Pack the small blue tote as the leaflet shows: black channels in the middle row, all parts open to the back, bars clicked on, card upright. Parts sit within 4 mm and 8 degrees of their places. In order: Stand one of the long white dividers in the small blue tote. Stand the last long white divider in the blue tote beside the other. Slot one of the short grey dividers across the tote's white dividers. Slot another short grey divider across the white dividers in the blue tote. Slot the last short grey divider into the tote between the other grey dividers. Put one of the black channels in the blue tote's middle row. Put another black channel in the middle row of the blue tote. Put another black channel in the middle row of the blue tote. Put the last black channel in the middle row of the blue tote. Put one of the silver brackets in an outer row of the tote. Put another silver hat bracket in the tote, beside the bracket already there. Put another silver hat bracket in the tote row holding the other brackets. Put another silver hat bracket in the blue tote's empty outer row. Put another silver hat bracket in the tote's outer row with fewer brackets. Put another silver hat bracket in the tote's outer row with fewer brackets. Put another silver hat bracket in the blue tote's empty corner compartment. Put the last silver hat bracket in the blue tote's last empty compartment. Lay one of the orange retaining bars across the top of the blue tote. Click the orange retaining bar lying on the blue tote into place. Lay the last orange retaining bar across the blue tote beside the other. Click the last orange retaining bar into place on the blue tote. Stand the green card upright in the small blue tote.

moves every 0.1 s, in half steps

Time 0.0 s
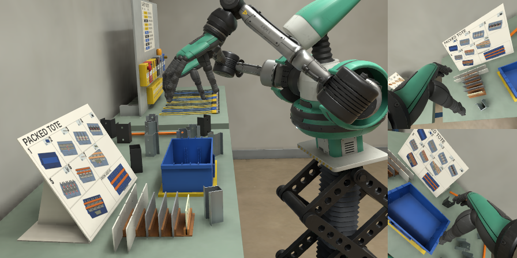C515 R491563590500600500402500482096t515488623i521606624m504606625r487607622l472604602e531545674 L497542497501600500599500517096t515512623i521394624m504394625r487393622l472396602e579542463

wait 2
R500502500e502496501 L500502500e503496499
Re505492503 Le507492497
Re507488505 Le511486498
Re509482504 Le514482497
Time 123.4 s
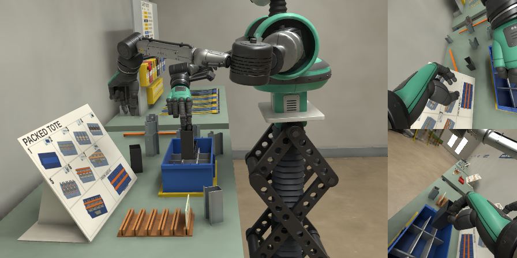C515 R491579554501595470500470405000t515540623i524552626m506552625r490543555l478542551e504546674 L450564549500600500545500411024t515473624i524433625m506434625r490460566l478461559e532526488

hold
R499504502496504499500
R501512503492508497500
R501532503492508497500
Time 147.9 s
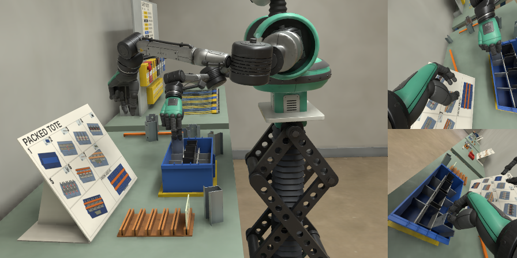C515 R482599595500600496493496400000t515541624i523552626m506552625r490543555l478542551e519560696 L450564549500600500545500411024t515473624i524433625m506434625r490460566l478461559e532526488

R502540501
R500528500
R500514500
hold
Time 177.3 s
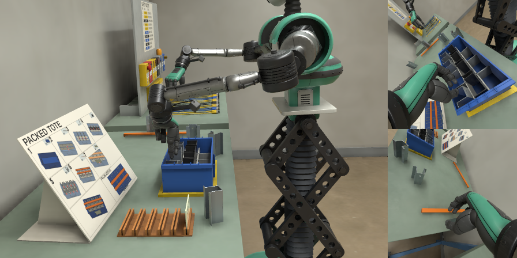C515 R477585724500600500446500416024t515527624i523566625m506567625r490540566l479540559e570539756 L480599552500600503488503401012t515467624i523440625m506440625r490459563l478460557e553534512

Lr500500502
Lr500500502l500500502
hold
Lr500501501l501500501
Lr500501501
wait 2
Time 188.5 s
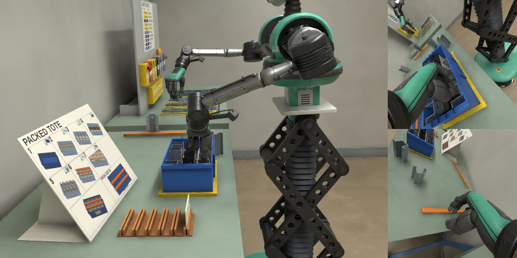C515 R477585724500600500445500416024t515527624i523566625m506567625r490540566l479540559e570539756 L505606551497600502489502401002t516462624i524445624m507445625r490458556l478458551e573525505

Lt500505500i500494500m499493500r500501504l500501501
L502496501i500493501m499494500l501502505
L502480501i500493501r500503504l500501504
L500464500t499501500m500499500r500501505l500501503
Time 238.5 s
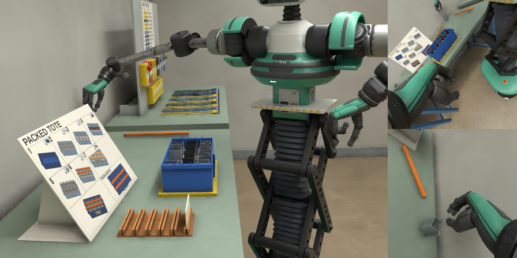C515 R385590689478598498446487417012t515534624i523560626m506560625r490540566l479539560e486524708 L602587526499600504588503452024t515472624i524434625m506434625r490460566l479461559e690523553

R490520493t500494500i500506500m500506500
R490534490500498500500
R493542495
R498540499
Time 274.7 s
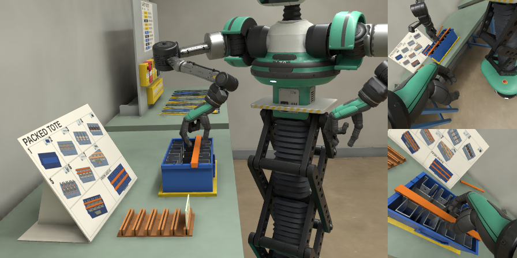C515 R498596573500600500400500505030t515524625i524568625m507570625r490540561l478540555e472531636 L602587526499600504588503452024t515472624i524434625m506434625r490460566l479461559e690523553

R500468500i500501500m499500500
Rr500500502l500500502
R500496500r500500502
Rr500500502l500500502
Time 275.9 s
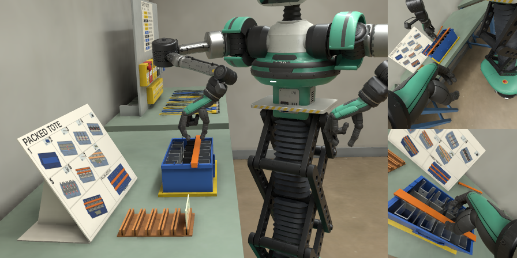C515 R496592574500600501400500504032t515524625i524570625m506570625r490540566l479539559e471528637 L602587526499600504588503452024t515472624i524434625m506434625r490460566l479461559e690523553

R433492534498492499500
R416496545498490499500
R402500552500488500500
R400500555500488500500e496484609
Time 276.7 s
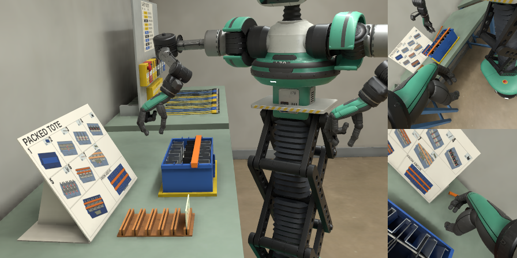C515 R459591592501600500401501488034t515522625i524571625m506571625r490540566l479539559e470524676 L602587526499600504588503452024t515472624i524434625m506434625r490460566l479461559e690523553

R398500554500488500500
R398500554500486500500
R399498552499488502500
R401498553499488502500
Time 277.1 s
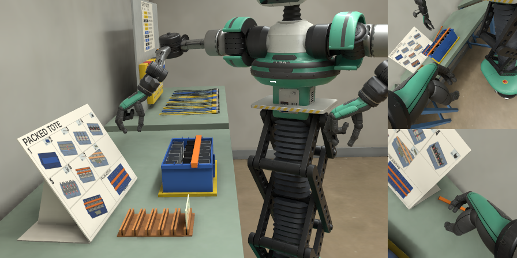C515 R439591603501600500402501480034t515522625i524571625m506571625r490540566l479539559e474524690 L602587526499600504588503452024t515472624i524434625m506434625r490460566l479461559e690523553

R401500553500488500500
R399500552500488500500
R399500552499488502500
R399500552499488502500
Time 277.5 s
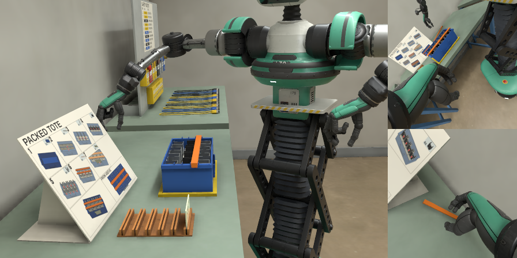C515 R418592613501600500404501471034t515522625i524571625m506571625r490540566l479539559e477524696 L602587526499600504588503452024t515472624i524434625m506434625r490460566l479461559e690523553

R399506552499488502500
R406518549499488502500
R428552538499490502500
R455582523500494500500
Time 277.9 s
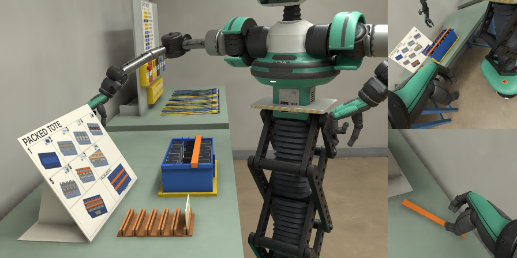C515 R402598622501600500407501464034t515522625i524571625m506571625r490540566l479539559e477524695 L602587526499600504588503452024t515472624i524434625m506434625r490460566l479461559e690523553

R479600510
R494596501
R501574498e486510471
R504550498e490506476
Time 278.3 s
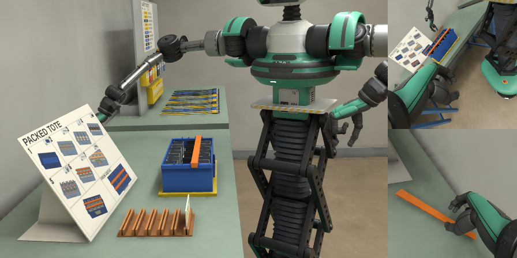C515 R400615623501600500407501464034t515522625i524571625m506571625r490540566l479539559e474527688 L602587526499600504588503452024t515472624i524434625m506434625r490460566l479461559e690523553

R501522498
hold
hold
hold
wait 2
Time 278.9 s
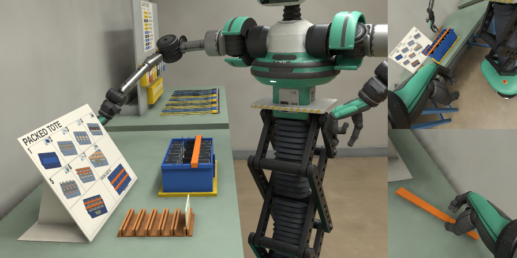C515 R400617623501600500407501464034t515522625i524571625m506571625r490540566l479539559e473527687 L602587526499600504588503452024t515472624i524434625m506434625r490460566l479461559e690523553

hold
R500514500
R500528500501500503500
R500538500
R499538502
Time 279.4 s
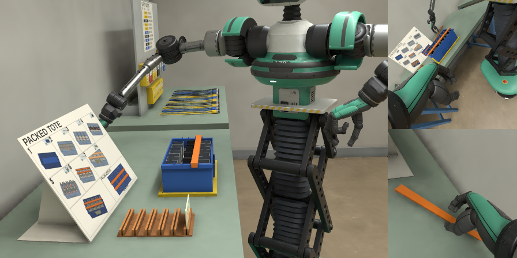C515 R400622623500600500407500464034t515522625i524571625m506571625r490540566l479539559e472529685 L602587526499600504588503452024t515472624i524434625m506434625r490460566l479461559e690523553

R499530502
R500522500
R500510500
hold
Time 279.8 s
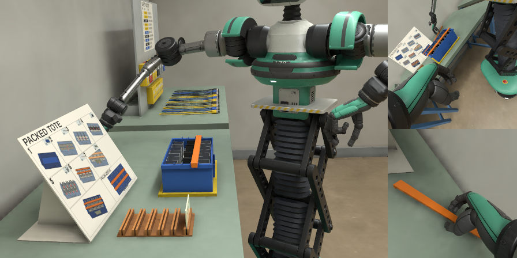C515 R400626623500600500407500464034t515522624i524571625m506571625r490540566l479539559e472530682 L602587526499600504588503452024t515472624i524434625m506434625r490460566l479461559e690523553

hold
hold
R500500500t500505500i500496500m500495500
R500494500
R500494500500500500500t500505500i500496500m500495500
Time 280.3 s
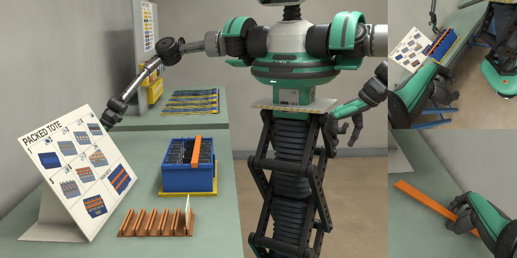C515 R400625623500600500407500464026t515527624i524568625m506567625r490540566l479539559e472530683 L602587526499600504588503452024t515472624i524434625m506434625r490460566l479461559e690523553

Rt500505500i500496500m500495500
Rt500504500i500496500m500495500
Rt500504500i500496500m500495500
Rt500502500i500495500m500499500
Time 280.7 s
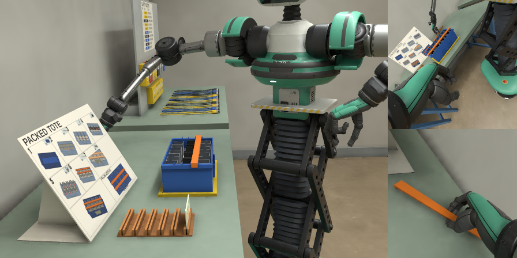C515 R400625623500600500407500464018t515530625i524563625m506563626r490540566l479539559e472530683 L602587526499600504588503452024t515472624i524434625m506434625r490460566l479461559e690523553

Rt500499500i500495500
Rt500501499i499500500m500498499
Rt501508498i499498499m500495498
Rt501515496i499496498m500493497r500500497l500500497
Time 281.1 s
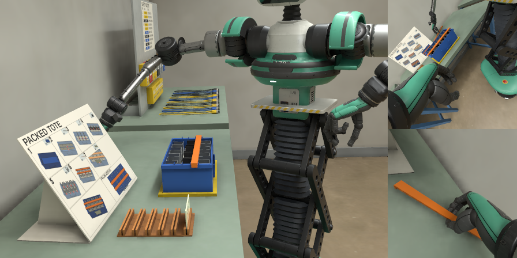C515 R400625623500600500407500464017t515530624i524562625m506562625r490540566l479539559e472530683 L602587526499600504588503452024t515472624i524434625m506434625r490460566l479461559e690523553

Rt502518495i499493498m500492497
Rl501500497
R500496500t501516495r500500497l501501498
R500482500m499491496l501501498
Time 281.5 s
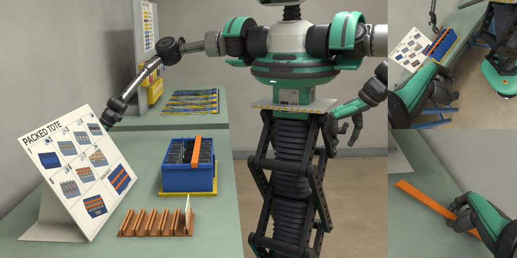C515 R400625623500600500407500464015t515532624i524562625m506562626r490540562l479540556e472530683 L602587526499600504588503452024t515472624i524434625m506434625r490460566l479461559e690523553

R500466500r500500497l500500498
R500448500r500500497l500500498
R500436500
R500418500r499501497l500501498
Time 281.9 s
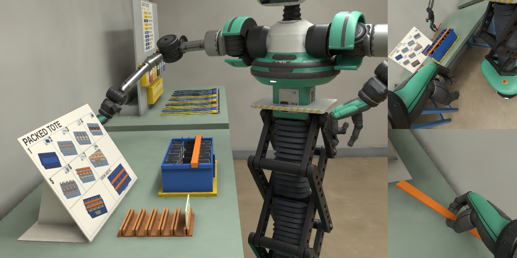C515 R400614623500600500407500464015t515532624i524562625m506561625r491540559l479540553e473527687 L602587526499600504588503452024t515472624i524434625m506434625r490460566l479461559e690523553

R500406500
R500406500
R500418500m500492497r500501499l500501499
R500438500
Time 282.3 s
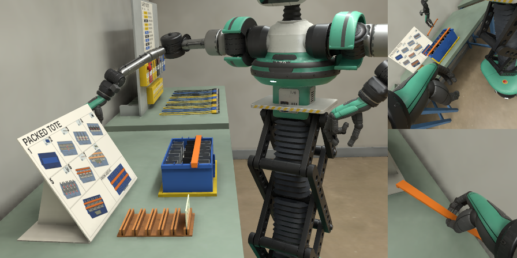C515 R400596623500600500407500464015t515532624i524562625m506562625r490541557l478541552e476524694 L602587526499600504588503452024t515472624i524434625m506434625r490460566l479461559e690523553

R500456500
R500478500t500515495r500501499
hold
hold
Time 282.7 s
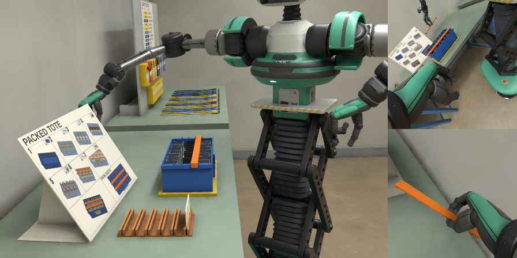C515 R400592623500600500407500463015t515532624i524562625m506562626r490542556l478542551e477524695 L602587526499600504588503452024t515472624i524434625m506434625r490460566l479461559e690523553

hold
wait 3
B499501496
B498503482
B496506463
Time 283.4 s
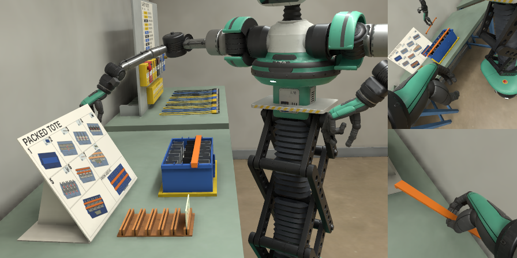C515 R400593629500600500406500466015t515532624i524562625m506562626r490542556l478542551e478524697 L599587526499600504586503449024t515472624i524434625m506434625r490460566l479461559e690523551

B494508447
B492510438
B492510436
B493509443
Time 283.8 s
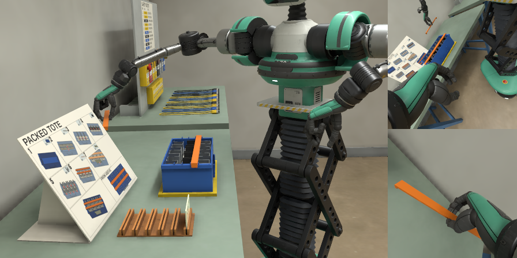C515 R407592661500600500402500483015t515532624i524562625m506562626r490542556l478542551e495524714 L586587526500600504576503435024t515472624i524434625m506434625r490460566l479461559e680523536

B495507457
B497504475
B500501484
B503497478
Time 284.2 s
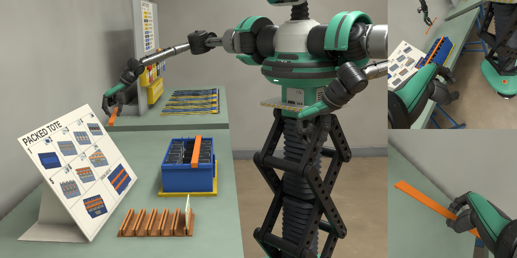C515 R411592674500600500401500490015t515532624i524562625m506562626r490542556l478542551e504524722 L580587526500600504571503430024t515472624i524434625m506434625r490460566l479461559e673523529

B507494460
B509492445
B510491437
B509491438
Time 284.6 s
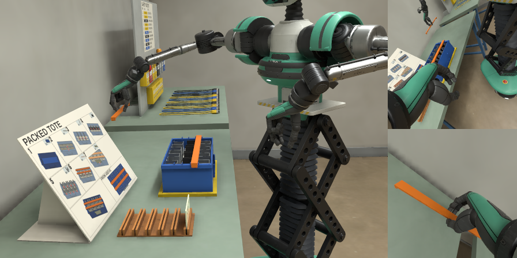C515 R414593702500600500400500505015t515532624i524562625m506562626r490542556l478542551e513524734 L559587531501600504560503420024t515472624i524434625m506434625r490460566l479461559e654523520

B508493446
B506495462
B503498481
hold
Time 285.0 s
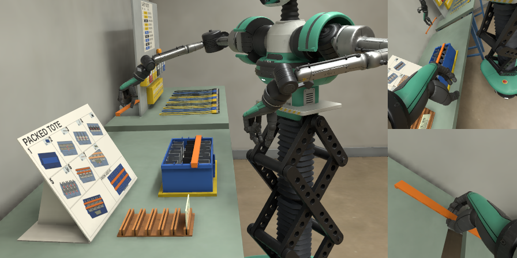C515 R419593718500600500401500514015t515532624i524562625m506562626r490542556l478542551e522524743 L547587535502600504552502415024t515472624i524434625m506434625r490460566l479461559e638523514

hold
hold
hold
Rt501514496m500491496r500501500
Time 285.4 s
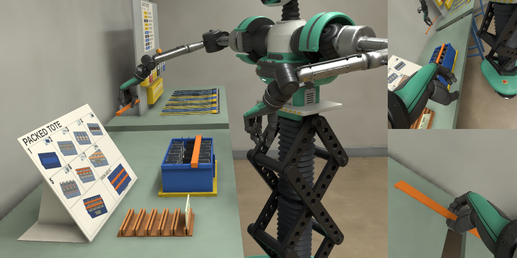C515 R419592718500600500401500514015t515532624i524562625m506562626r490542556l478542551e522524743 L547587534501600504552503415024t515472624i524434625m506434625r490460566l479461559e638523514

hold
hold
hold
R510490482
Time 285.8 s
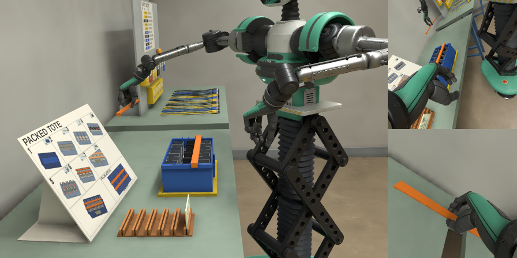C515 R419592718500600500401500514015t515531624i524562625m507562625r490543556l478542551e522524743 L547587534501600504553503415024t515472624i524434625m506434625r490460566l479461559e638523514

R518484464
R529484433500498500500
R539492411
R547496396500498500500
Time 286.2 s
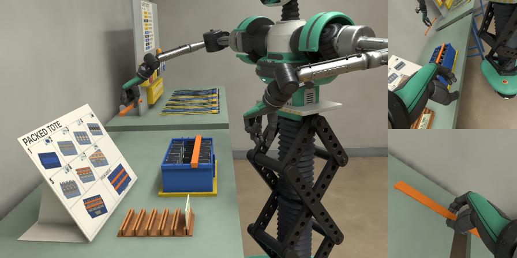C515 R426590704500600500401500513015t515531624i524562625m507561625r490543556l478542551e522524743 L547587534502600504553503415024t515472624i524434625m506434625r490460566l479461559e638523514

R549500393500498500500
R549502393498496499500
R549502393
R549500393
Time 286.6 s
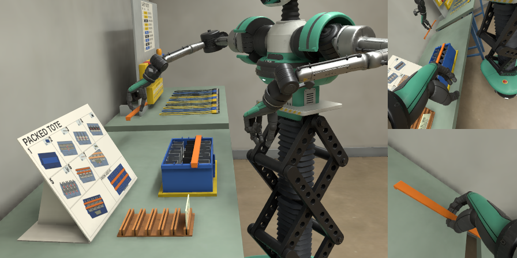C515 R436590682500600499401500512015t515531624i524562625m507561625r490543556l478542551e519524741 L547587534502600504553503415024t515472624i524434625m506434625r490460566l479461559e638523514

R549500393500498500500
R549500393
R547500392498496499500e452502460
R547500392e448498452
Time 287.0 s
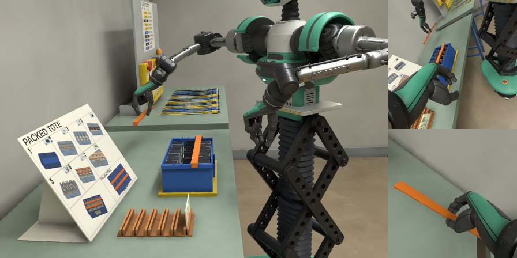C515 R445590661500600499400500510015t515531624i524562625m507561625r490543556l478542551e511525735 L547587534502600504553503415024t515472624i524434625m506434625r490460566l479461559e638523514

R549498393
R551500394500498500500
R549500393500496500500
R549500393
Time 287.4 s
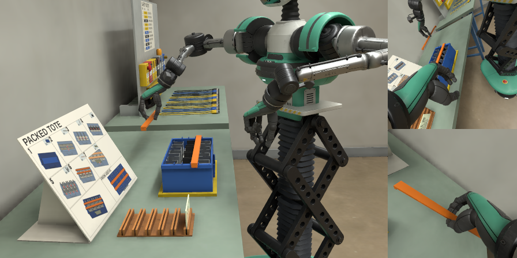C515 R455590640499600499400499508015t515531624i524562625m507561625r490543556l478542551e501526723 L547587534502600504553503415024t515472624i524434625m506434625r490460566l479461559e638523514

R549500393498498499500
R550500391498498499500e454506408
R549502393e459502404
R549500393500498500500
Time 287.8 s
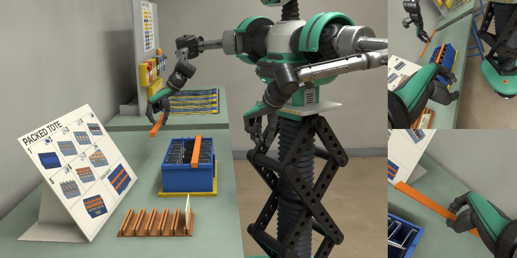C515 R465591618500600499400500507015t515531624i524562625m507561625r490543556l478542551e491528705 L547587534502600504553503415024t515472624i524434625m506434625r490460566l479461559e638523514

R549500393498496499500
R550498391
R551500394e491510389
R551500394499498502500e498506390
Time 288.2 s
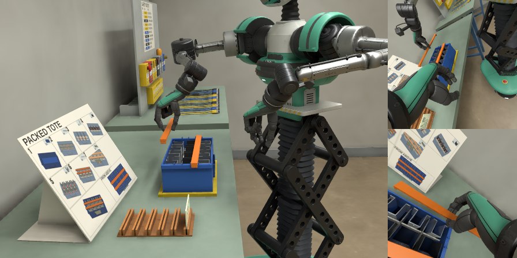C515 R475591597500600498400500506015t515531624i524562625m507561625r490543556l478542551e487530683 L547587534502600504553503415024t515472624i524434625m506434625r490460566l479461559e638523514

R548500395e507508391
R547504396500496500500t502515496m499491496e516512392
R544510404e522512401
R535522432
